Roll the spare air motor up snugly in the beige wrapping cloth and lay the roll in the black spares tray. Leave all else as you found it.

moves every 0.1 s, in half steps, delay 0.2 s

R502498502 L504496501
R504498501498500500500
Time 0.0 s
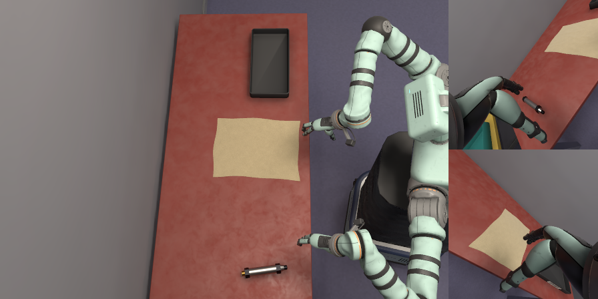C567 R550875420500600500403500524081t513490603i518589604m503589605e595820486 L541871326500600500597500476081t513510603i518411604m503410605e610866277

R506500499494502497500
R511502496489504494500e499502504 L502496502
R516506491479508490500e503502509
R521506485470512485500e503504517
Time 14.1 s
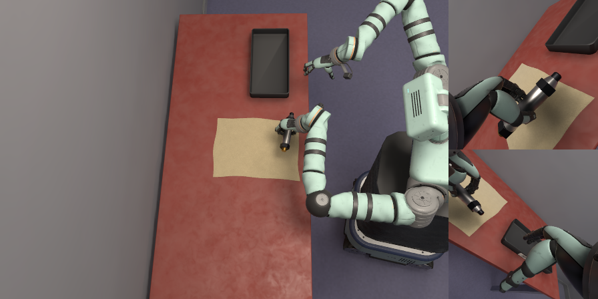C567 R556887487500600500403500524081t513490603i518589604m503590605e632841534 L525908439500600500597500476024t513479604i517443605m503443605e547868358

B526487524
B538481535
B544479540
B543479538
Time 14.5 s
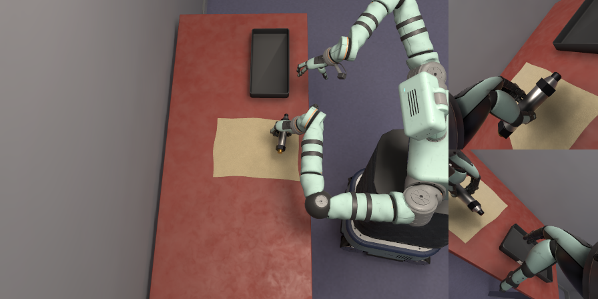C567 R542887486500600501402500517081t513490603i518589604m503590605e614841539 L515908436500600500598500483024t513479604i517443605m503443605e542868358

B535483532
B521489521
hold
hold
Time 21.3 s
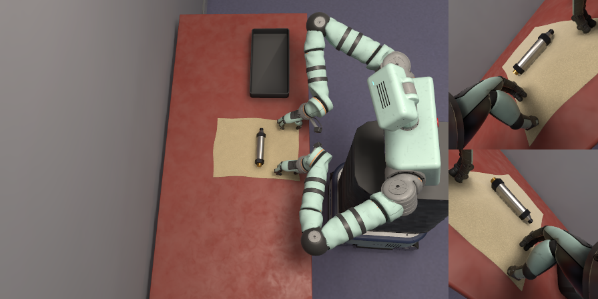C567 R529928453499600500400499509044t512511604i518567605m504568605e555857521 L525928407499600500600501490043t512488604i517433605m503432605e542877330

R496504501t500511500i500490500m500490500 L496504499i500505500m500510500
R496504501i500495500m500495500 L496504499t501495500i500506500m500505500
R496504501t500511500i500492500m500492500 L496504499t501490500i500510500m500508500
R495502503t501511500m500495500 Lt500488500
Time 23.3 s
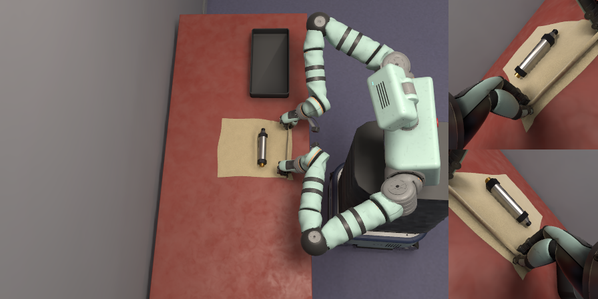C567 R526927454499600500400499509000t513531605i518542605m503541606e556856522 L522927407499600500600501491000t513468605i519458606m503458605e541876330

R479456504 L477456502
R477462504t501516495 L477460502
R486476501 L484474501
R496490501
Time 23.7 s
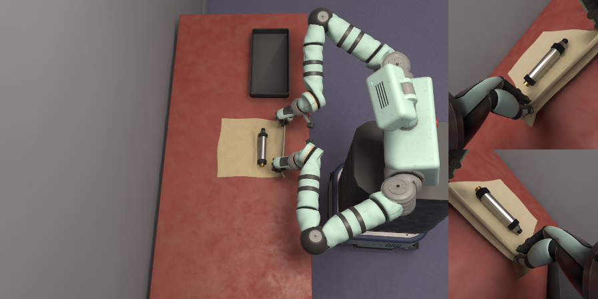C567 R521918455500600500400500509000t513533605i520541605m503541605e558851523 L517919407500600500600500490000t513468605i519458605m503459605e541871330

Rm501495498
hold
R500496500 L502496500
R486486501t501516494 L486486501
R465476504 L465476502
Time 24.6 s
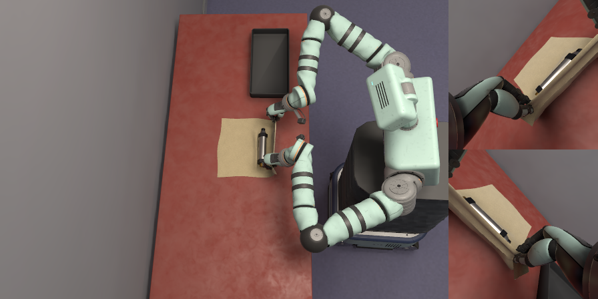C567 R510911456500600500400500510000t513533605i520541605m503541605e558850522 L505912408500600500600500491000t513468605i519458605m503459605e540868332

R440536507499500496500 L438536503499500496500
R459546505499500492500 L459548503499500492500
R479544504498500487500 L478544500498500487500
R491538503497500483500 L492536499499500484500
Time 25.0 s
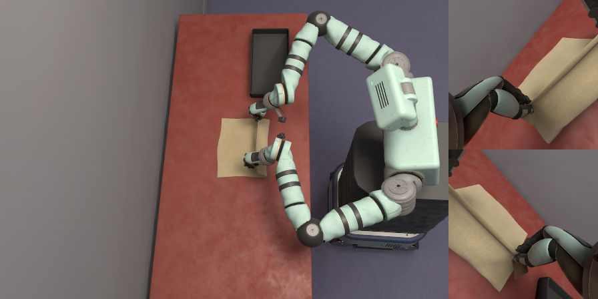C567 R495916457504600500401504510000t513533605i520541605m503541605e554856518 L491916410504600500599496491000t514468605i519458605m503459605e538874337

R498536502497500481500 L498536500499500482500
R500538502499500482500 L500540500497500481500
R500526502500500488500t501510496i497495498m500499499 L500528498498500487500t500490497i498504498m500500499
Rt500498499i499505500m500509500 Lt499502499i499494500m500490500
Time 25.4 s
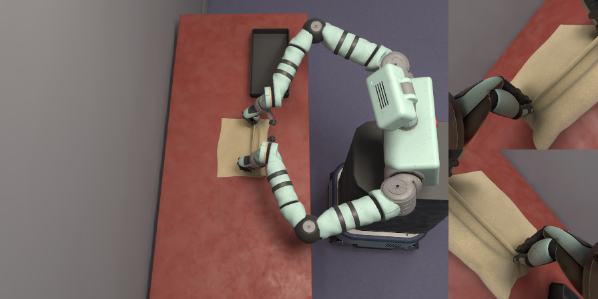C567 R493925457517599498402517509000t513533605i520541605m503541605e552861515 L489925410517599499598483491000t514468605i519458605m503459605e537878341

Rt500489499i500516501m500513500 Lt499511500i499487500m500488500
R504498503500500500500t500487499i499517500m500517500 L502498498t499514500i499484500m500485500
Ri499515500m500511500 Li499487500
Rt500495500i498511498 Lt500505500
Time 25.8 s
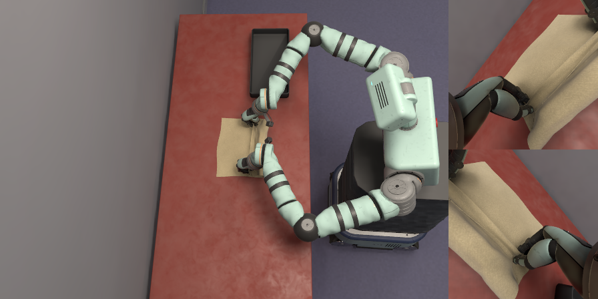C567 R493927458521598498403521509009t513528605i519548606m503550605e551862515 L489928410521598498597479491010t513473605i518450605m503450605e537879341

Ri499508499 Li500495500
Li500496500
hold
hold
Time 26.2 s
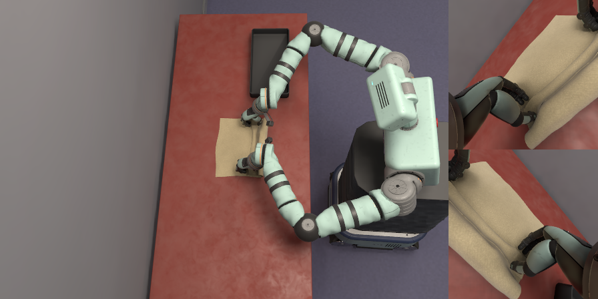C567 R493927458521598498403521509026t512520604i517560604m503558605e551862515 L489927410520598498597479491025t513480605i518443605m503442605e537879341

Li500497501
Ri500502501 Li500497501m501498501
Rm500501500
hold
Ri500502501 Li500497501
Rt500501500i500503501
R502496500t501505499i500499500m500498500 L500496500
R496476501t501509498i500496499m500497499 L496476499m499499500
R486450501500500502500 L487450502500500502500t500501500i500495500m499498500
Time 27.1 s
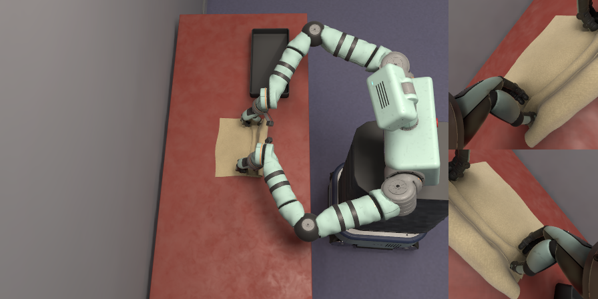C567 R493927458521598498403521509025t513521604i517560605m503559605e551862515 L488927410520598498597480491027t513480605i518441606m504441606e537879341

R461448503502500511500t500502500i500498500m500499500e495480483 L460448505500500510500t500503500i500497500m500497500
R432464504502500523500t499495501i500502501m500502501 L433464508502500523500t500502500i500501500m500499500
R413492507501500527500t499486502i500508501m500509501 L417492510503500527500t500505500i500498500m500495500
R411518506503500527500t499492501i500503501m500503501 L415516511503500527500t500502500i500500499m500499500
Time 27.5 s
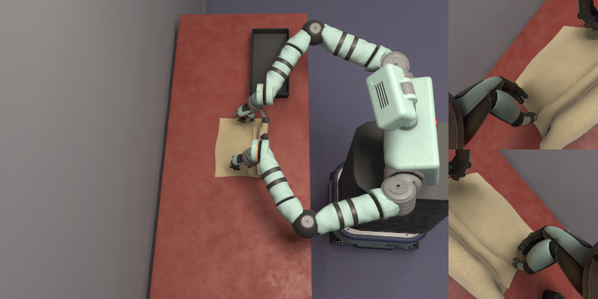C567 R486919458515599499402515509017t513527603i517557604m503556605e551858514 L482919410515599498598485491031t513482605i518437606m504439606e536875343

R432536504502500521500t500491500i500506500m500506500 L435536509502500521500t500504500i500497500m500496500
R461544503t500495500 L461544503i500498500
R486530501 L484530501i500498500
Rm500502500
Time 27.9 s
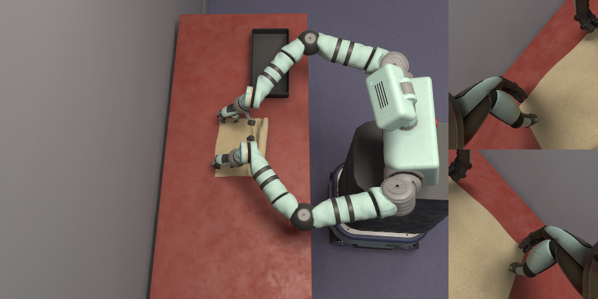C567 R468925460500600500400500510036t513515604i517564605m503564605e547867507 L464925412500600500600500491038t513486605i518435606m503435606e535881351

R502498500
R502498500
R502500498 L502500500
R504506499 L502506500
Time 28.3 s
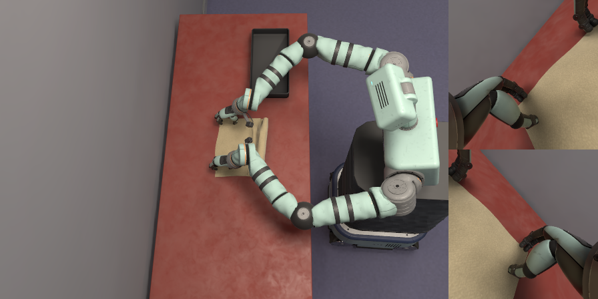C567 R468927460499600500400499509039t512513605i517565605m503566605e547868506 L463927412499600500600501491040t513487605i518435605m503434606e535882352

R508510499 L504510499
R506510499 L504510499
R504512501 L504512499
R502510500 Lm500501500
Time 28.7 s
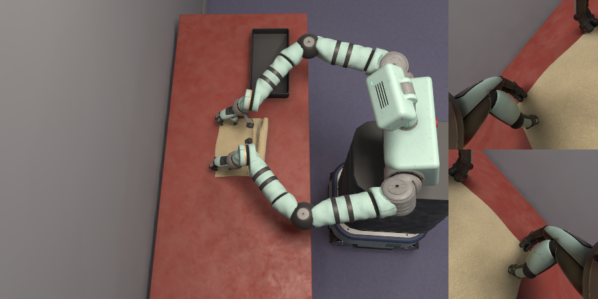C567 R468928460499600500400499510039t512514604i517565605m503566605e547869507 L464928412499600500600501491039t513486605i518435605m503434606e535883352

R502508500t500501500i500498500m500498500 L500510500t500498500i500502500m500503500
R502506500t500503500i500495500m500495500 L502510500t500497500i500505500m500505500
R504506501t500504500i500493500m500493500 L504508499t500496500i500505500m500505500
R506506499i500496500m500496500 L507508497t501496500i500505500m500505500
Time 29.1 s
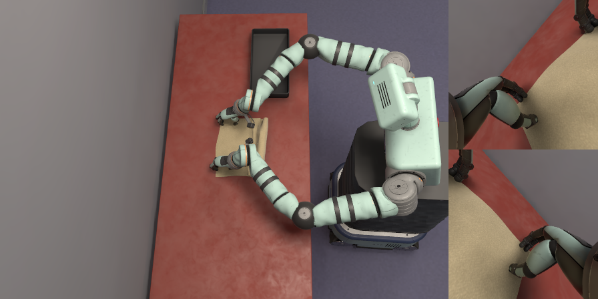C567 R469928460499600500400499510035t512516604i517564605m503564605e547869506 L464928413499600500600501490036t512485604i518436605m503436605e535883352

R508506499t500505500i500494500m500494500 L509508497t501494500i500507500m500506500
R508504499t500510500i500491500m500490500 L509508497t500490500i500508500m500510500
R508504499t501502500i500498500m500499500 L508506499t500497500i500505500m500505500
R508504499t501507499i500495499m500498500 L506506499t500497500i500506500m500505500
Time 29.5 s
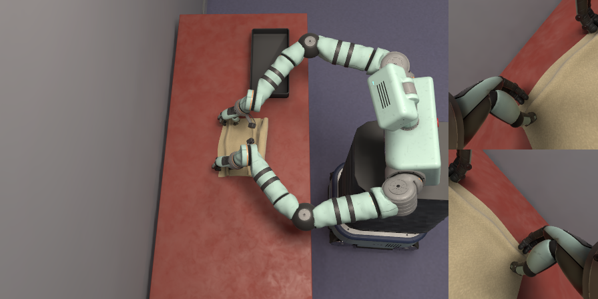C567 R470928460499600500400499510025t512520604i517558605m503558605e547869507 L465928412499600501600501491025t513480604i518442605m503442605e535883351

Rt501511497i500493498m500497499 L507506497t501497500i500505500m500505500
R504504501i500492498 Li500505500
Lt500497500i500506500m500505500
R504502501i500497499m500498500 Lt500496500i500505500m500505500
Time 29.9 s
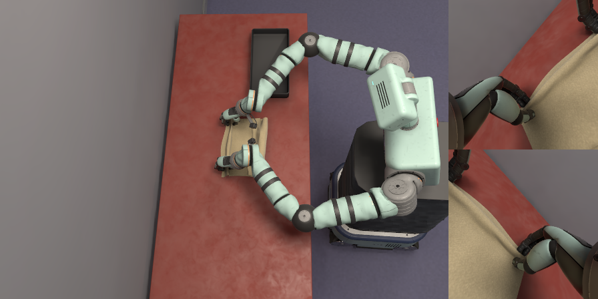C567 R471929459499600500400499509006t513532602i517549603m503552604e548868508 L466928412499600501600502491012t512475604i518450605m504450605e536883350

Rt500502500i500498500 Li500505500m500505500
Lt500496500i500505500m500505500
Rt500502500i500498500m500499501 Lt500496500i500505499m500505500
Rt501503499 Lt500495500i500505499m500505500
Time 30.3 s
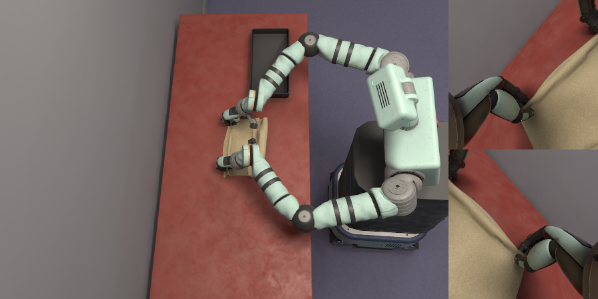C567 R471929459499600500400499510001t513534602i517547603m503549603e548868508 L466928412499600501600501491004t512472604i518456605m504455605e536883350

Ri500497499m500498500 Lt500495500i500504499m500505500
Rt500504499 Lt500496499i500503499m500501499
R504496499t500504499i500496499 L504500499t501490497i499507497m500503498
R511482498 L511486498t501485495i498510496m500504498
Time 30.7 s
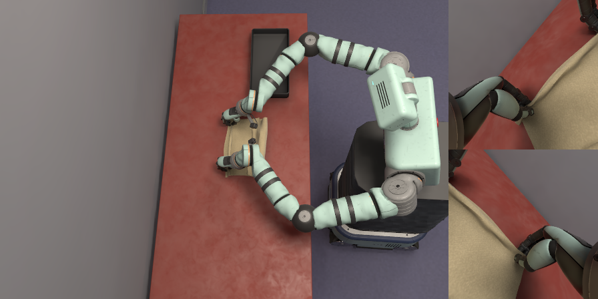C567 R471929459499600500400499510000t514534602i517547603m503547603e548868508 L466928412499600501600501491000t513471605i518458605m503460605e536883350

R516466499m500499500 L517470497
R525456498500500498500t500505499 L525458498500500498500i499509496
R529452499 L529454497m501504498
R527454497i500495499m500499500 L527454497t502485495
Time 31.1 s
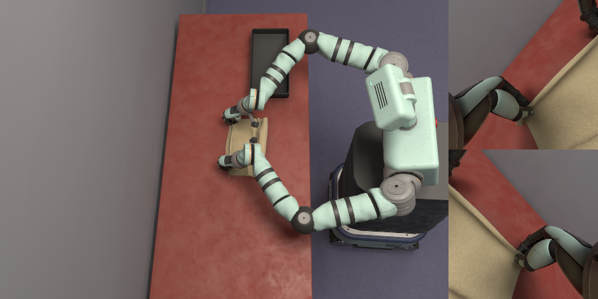C567 R474923459499600500400499510000t513535602i518546604m503547604e549865511 L469923412500600501600500491000t512470605i516459605m503461605e536881347

R521466498t500505498m500498500 L521464498
R510482500 L513482498
R504494501t500506498i499494498
hold
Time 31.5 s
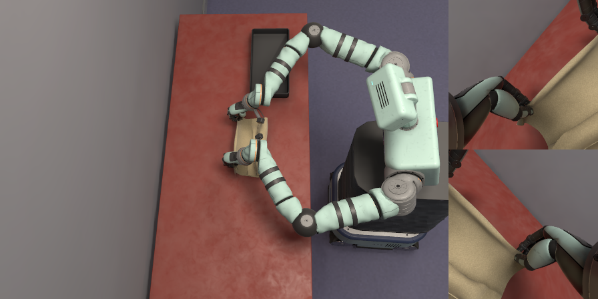C567 R478916459500600500400500509000t513535603i518546604m503546604e550860513 L474916411500600501600500491000t512470605i517458605m503461605e536877345

Rm500498500
hold
R512490500t501507498 L513490498
R533472498i500494498 L531472495
R556458496i500493498 L554456491
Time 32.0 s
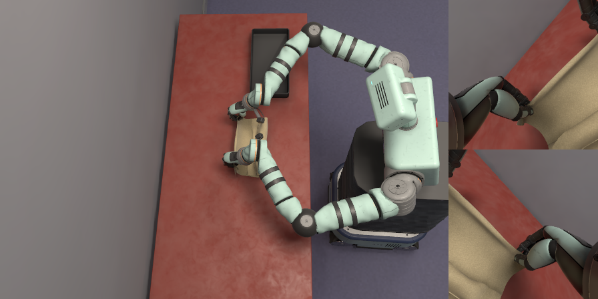C567 R478916459500600500400500510000t513534603i518546604m503545604e551860513 L474916412500600501600500491000t512470605i517458605m503461605e536877344

R576450495t501508497m500498499 L577450491
R591460492 L589462490
R597486491i499493497e522470522 L595484489
R591510492 L591508490498500498500
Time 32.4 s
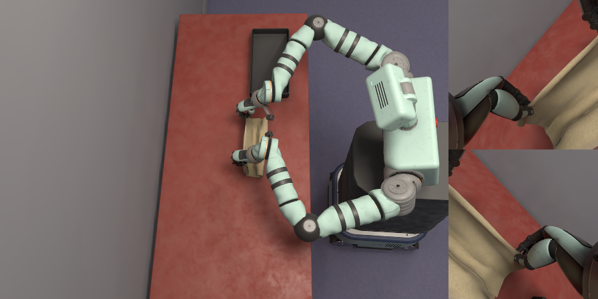C567 R491907458499600500400499510000t514534603i518546605m503545604e556852520 L487908410499600501600501491000t512470605i517458605m503461605e538871337

R572526495m501498499 L573526491
R556536496 L554536493
R541540497 L540540495
R533544498 L533544496
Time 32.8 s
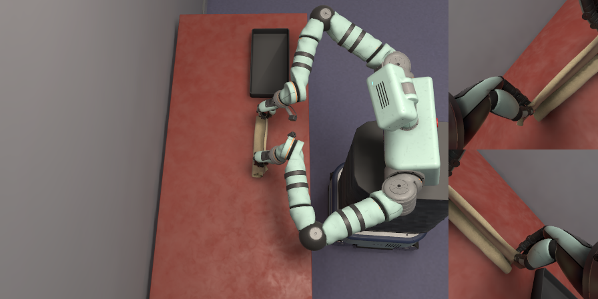C567 R509911456499600500400499510000t514534603i518546605m504545604e558851523 L504911408499600501600501491000t512470605i517458605m503461605e541871331

R531548497 L531548497
R527550499 L527550499
R518548499 L519548497
R513538498t500507498i499494498m500499500 L511536498t502487496i500509497m500503498
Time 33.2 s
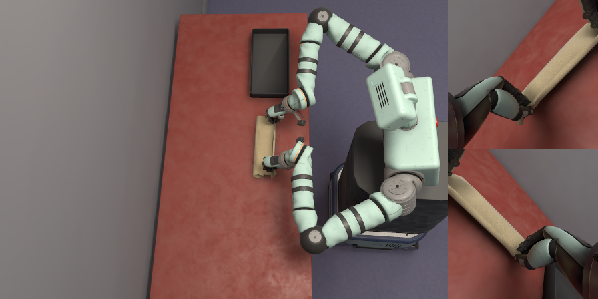C567 R515921455500600500400500510000t514535603i518546605m504545604e557856523 L511921408500600500600500491000t512470605i517458605m503461605e541876330

R506518499t500499499i499501499m500504500 L506518499t501495498i501500500m500495500
Rt499490501i500509500m499511501 Lt500506500i501488501m500483502
Rt499486501i500512500m499513500 Lt500510500i500484501m500482500
Rt499487502i500511501m500510501 Lt500511500i500484500
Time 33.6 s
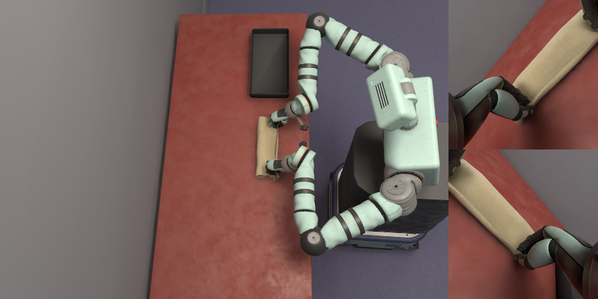C567 R517928455500600500400500510000t514534603i518547604m504547604e556859522 L512928407500600500600500491000t513469604i518457606m503458605e542880330

R502498500t500493501 Li500491499
Rt500497500 Lt500503500i500497499
hold
hold
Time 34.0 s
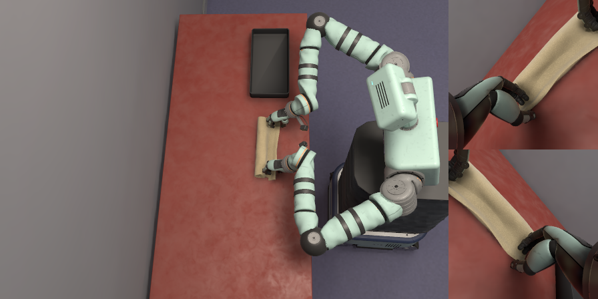C567 R517928455500600500400500510025t513521605i518558605m504558605e556859523 L513928407500600500600500491025t513480604i518441606m503442605e542880330

hold
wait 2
R502472500 L502472498
R498446498498500500500t500497500i500503500m500503500 L498448500502500500500t500502500i500498500m500498500
R478436488490500500500t500492500i500508500m500508500 L480438509510500500500t500507500i500492500m500492500
